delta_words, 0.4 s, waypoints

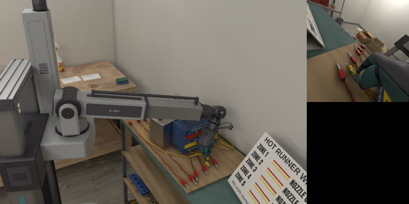R 290 991 1238, 8 99 -7, -70 0 -72, 0, tips 17 45 120, 16 62 122, 7 33 70, -8 29 64, -17 31 56. Base. Camera 1884, 1 48 88, 100 -1 0

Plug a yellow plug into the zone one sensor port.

R right 0t505533478i509457477m500500500r500500499l501500501 B500500500
